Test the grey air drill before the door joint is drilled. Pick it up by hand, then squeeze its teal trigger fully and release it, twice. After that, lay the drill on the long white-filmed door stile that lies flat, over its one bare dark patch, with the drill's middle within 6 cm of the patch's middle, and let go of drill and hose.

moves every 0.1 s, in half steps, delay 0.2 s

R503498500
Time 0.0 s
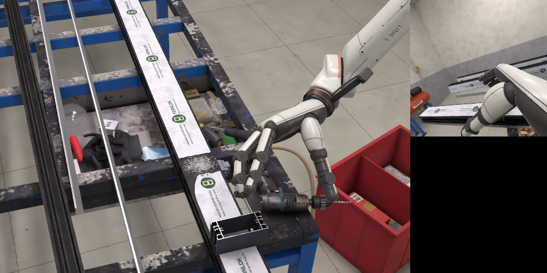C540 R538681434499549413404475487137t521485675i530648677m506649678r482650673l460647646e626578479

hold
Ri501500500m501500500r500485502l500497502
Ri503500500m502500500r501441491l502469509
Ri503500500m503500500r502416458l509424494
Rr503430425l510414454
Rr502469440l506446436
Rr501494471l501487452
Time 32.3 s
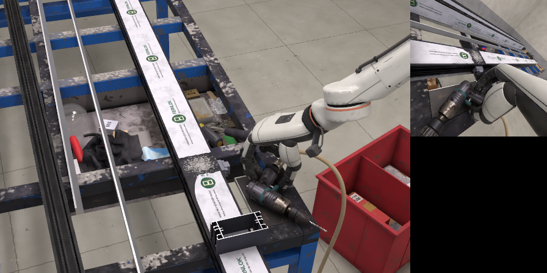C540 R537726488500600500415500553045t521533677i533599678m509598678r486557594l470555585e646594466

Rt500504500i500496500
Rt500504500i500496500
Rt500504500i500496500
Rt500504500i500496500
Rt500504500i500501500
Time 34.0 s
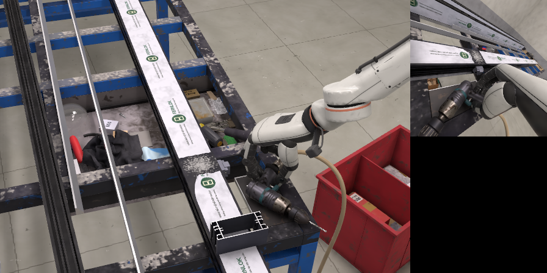C540 R537726488500600500415500553025t521548676i534592678m509594677r486557588l470556580e646594466

Rr500501496l500501497
hold
Rr500501497l500501497
hold
Rr499502498l500501498
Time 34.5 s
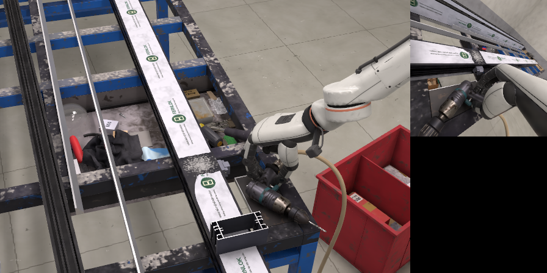C540 R537726488500600500415500553024t521548676i533592678m509594677r486558583l469558575e646594466

hold
hold
Rr500502499
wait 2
R503484500500500500500
R503468502
R501456506496504499500
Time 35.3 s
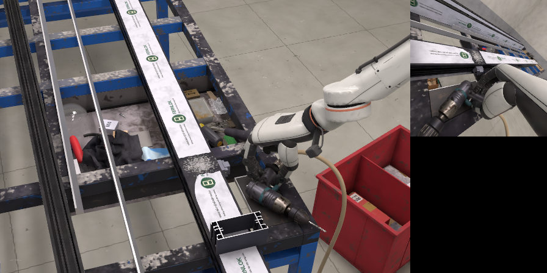C540 R537726488500600500415500553024t521548676i533592678m509594677r486561579l469559572e646594466

R500454507490508497500
R496448509484512495500
R493452512481514495500
R489458514478516496500
R483466512481516495500t504529489m500492497
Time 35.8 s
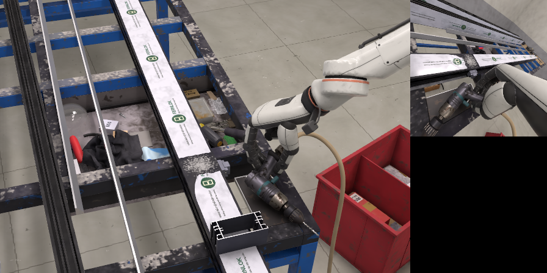C540 R537715489502600492419506558024t521547676i533592678m508592677r486561579l469559572e650592466

R474472511487520498500
R470480510493524500500
R467486507496526499500
R464488508498526499500
R461490508498526499500
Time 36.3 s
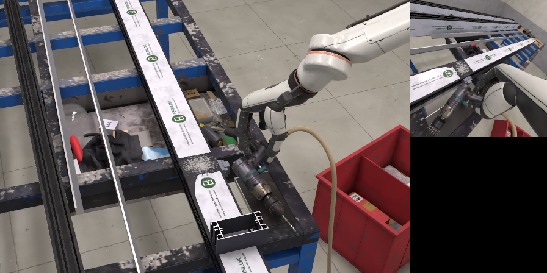C540 R531710492499598480432514572024t521546676i533592678m509592677r486561579l469559572e647593468

R461492508497526500500
R462492507497526500500
R459494504497526500500t510529489
R459498504498526499500t514529490i498489497m499489496
R461500505498526499500
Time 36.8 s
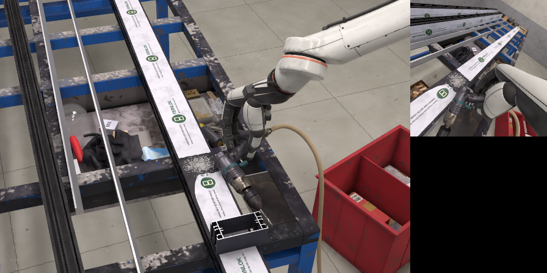C540 R520709494493598479452515586024t513547675i533589677m509594677r486561579l469559572e639598468

R464500505499524502500t522529491m498485495
R472502504500520500500t524528491m498484494
R486500502t520526491i498487496
R497496500503504500500
R504496501t508527490i498483495m499488494
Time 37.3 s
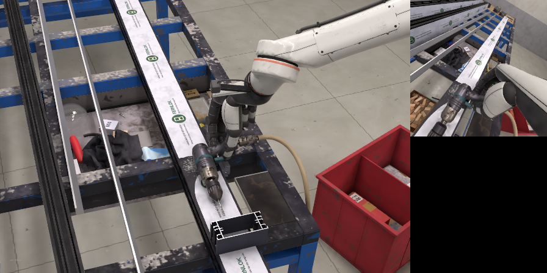C540 R510710495488597479470517594024t521549676i533593678m509594679r486561579l469559572e629604468

hold
hold
hold
hold
hold
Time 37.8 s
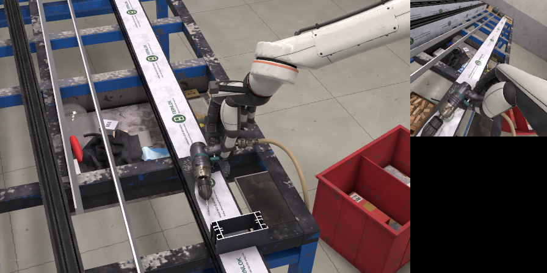C540 R510710495488597480470516594024t523548676i534593678m508594678r486561579l469559572e628605467

hold
R492496501500506500500
R480496503500510500500
R476500502502512497500
R480502503505512496500
R488504499509508494500
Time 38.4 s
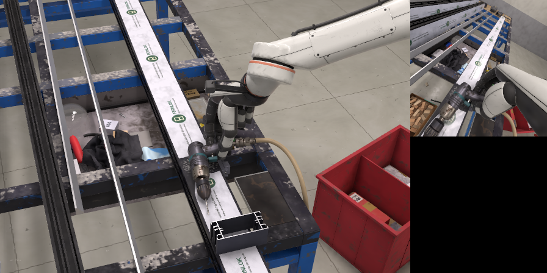C540 R508710496487597480474516595024t521548676i534593678m508594678r486561579l469559572e626606467

R496504499512502494500
R500506497512500494500
R500506497511500496500
R500506497508502496500
hold
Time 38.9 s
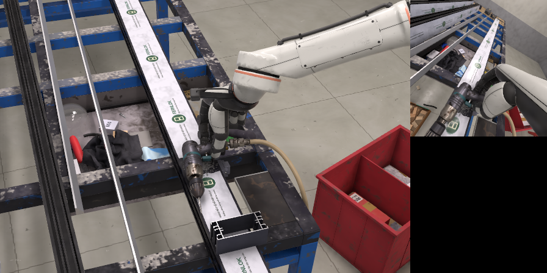C540 R505711497490599488478510597024t520549676i534592677m508596679r486561579l469559572e621611466

Ri497485496m500485494
hold
hold
R501506498t508520494i498489497m499488496
Rt503507498i500496499m499496499
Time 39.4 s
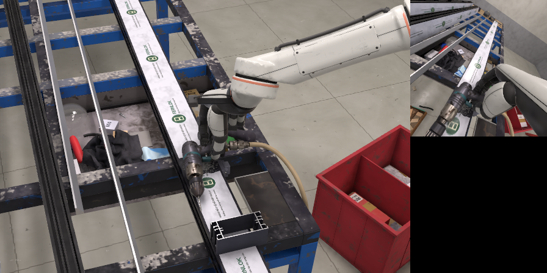C540 R505712497491599491479507597024t521549676i533592678m509596679r486561579l469559572e620612465

Rt500499500i500501500m500501500
Ri500502500m500502500
Rt501499500i500502500m500503500
Rt502499500i500503500m500504501
Rt503493500i500506500m500507501r500499502l500499502
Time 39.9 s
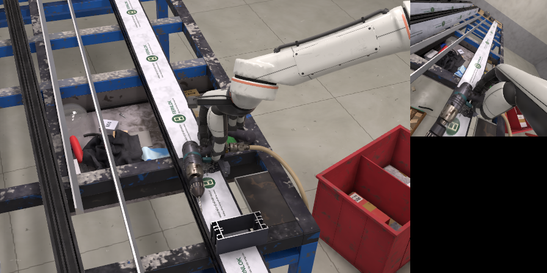C540 R505712497491599492479506598027t519546676i533593678m509596678r486561579l469559572e620612465

Rt504482500i500511500m500513500r500500505l500500504
Rt504478500m500515500r500499506l500499505
Rt505480500i500504500m499513500r500495506l501497508
Rt504487500m499507501r500496506
Rt501497500m500498500r500500505l501499503
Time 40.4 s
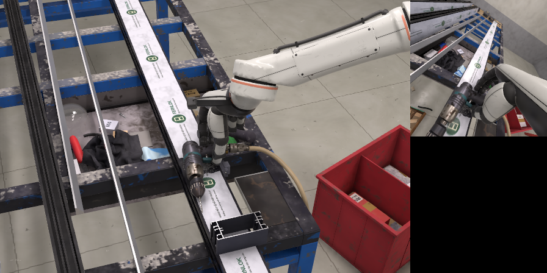C540 R505712497491599492479506598053t519532676i533604678m509607677r486561584l468559576e620612465

Rt499506501i501500500m500493500r500501505l501500502
Rt498508501m501492500r500500503l501500502
R503500500r500499502
Rt499503500m500497500r500500501l501500501
Rt500503500i500500501m500497500r500500501
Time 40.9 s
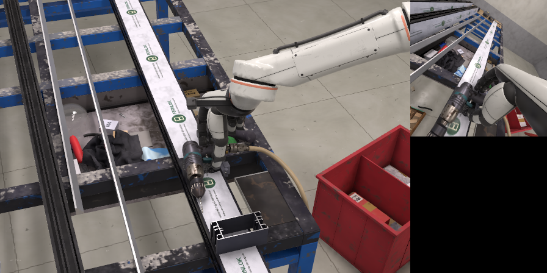C540 R505712497491599492479506598059t522525677i534604678m509607678r486557592l470556583e620612465

hold
Rt500503500
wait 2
R503484500
R503462500500498500500t501501500i500503500m500501500
R502440501t501494500i500508500m500508500
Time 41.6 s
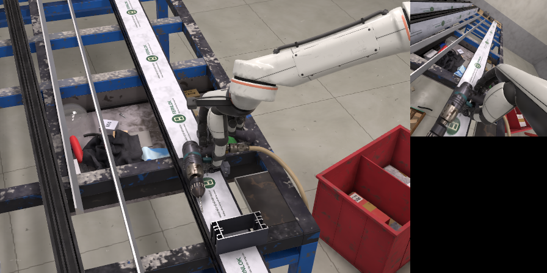C540 R505712496492599492479506598054t521528677i534604679m509604678r486557594l470556584e620612465

R506432502499500502500t501492500m500509500
R515432504
R522436507t500496500
R522448507
R518460506
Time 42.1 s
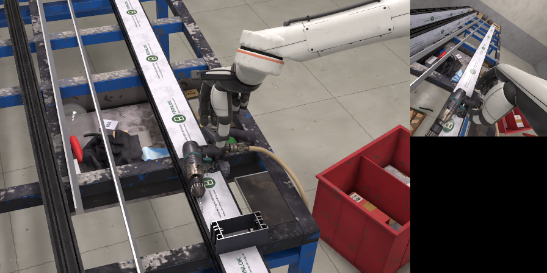C540 R507696497491599491479506598069t522522677i534612679m509612678r486557594l470556584e625608465

R510476503
hold
hold
hold
hold
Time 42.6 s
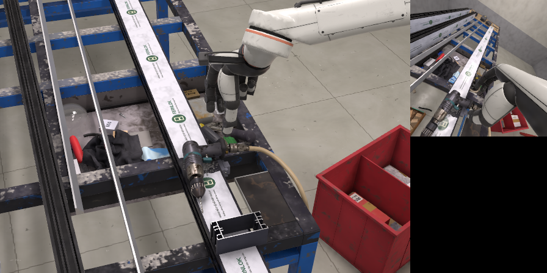C540 R510689498491599491479507598070t522521677i534612679m509612678r486557594l470556584e629604465

hold
hold
hold
hold
hold
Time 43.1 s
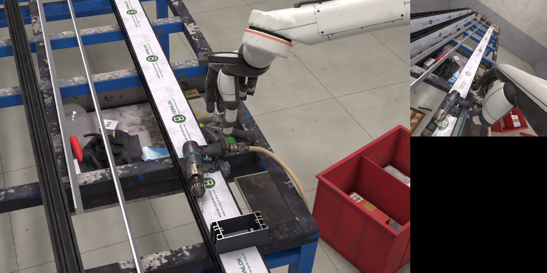C540 R510689498491599491479507598070t522521677i534612679m509612678r486557594l470556584e629604465

hold
hold
hold
hold
hold
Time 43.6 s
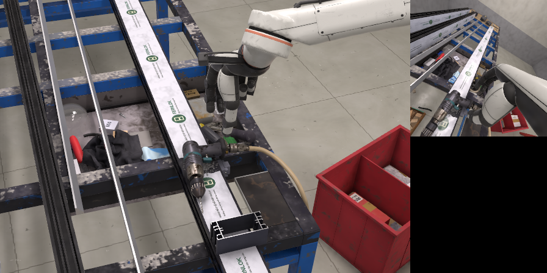C540 R510689498491599491479507598070t522521677i534612679m509612678r486557594l470556584e629604465

done
